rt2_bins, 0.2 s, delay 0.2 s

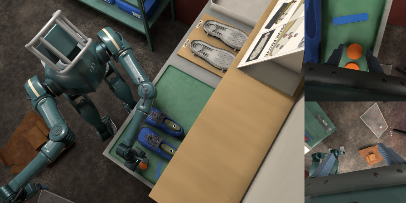R 429 -497 236, 0 0 -100, 0 -100 0, 110. L 579 -25 36, 33 12 -94, 34 -94 0, 56. Base. Camera 864 58 1515, -34 10 -93, 58 80 -12

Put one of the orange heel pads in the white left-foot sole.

0 128 128 128 128 128 128 0 128 128 126 128 128 128 131 128 128 128
